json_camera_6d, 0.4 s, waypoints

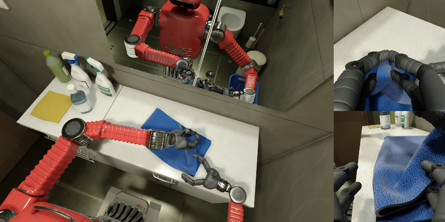R 114 278 850, -84 -38 39, 54 -71 46, 97, tips 18 -56 147, 18 57 147, -18 56 147, -18 -57 147. L 136 139 836, 77 10 63, 26 84 -47, 0, tips 19 4 147, 18 -6 148, -18 -8 147, -18 8 148. Camera 922, 5 -49 -87
{"right": {"position": [0.114, 0.278, 0.850], "rotation": [-0.099, -0.598, -0.795, 0.536, -0.705, 0.464], "gripper": 0.097, "thumb": [0.018, -0.056, 0.147], "index": [0.018, 0.057, 0.147], "middle": [-0.018, 0.056, 0.147], "ring": [-0.018, -0.057, 0.147]}, "left": {"position": [0.136, 0.139, 0.836], "rotation": [0.578, -0.526, -0.624, 0.265, 0.844, -0.466], "gripper": 0.000, "thumb": [0.019, 0.004, 0.147], "index": [0.018, -0.006, 0.148], "middle": [-0.018, -0.008, 0.147], "ring": [-0.018, 0.008, 0.148]}}

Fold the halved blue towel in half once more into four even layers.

{"right": {"position": [0.114, 0.287, 0.846], "rotation": [-0.098, -0.598, -0.795, 0.536, -0.705, 0.464], "gripper": 0.087, "thumb": [0.018, -0.052, 0.147], "index": [0.018, 0.050, 0.146], "middle": [-0.018, 0.049, 0.147], "ring": [-0.018, -0.050, 0.146]}, "left": {"position": [0.136, 0.139, 0.836], "rotation": [0.578, -0.526, -0.624, 0.265, 0.844, -0.466], "gripper": 0.000, "thumb": [0.019, -0.022, 0.131], "index": [0.018, 0.034, 0.119], "middle": [-0.018, 0.032, 0.120], "ring": [-0.018, -0.031, 0.121]}}
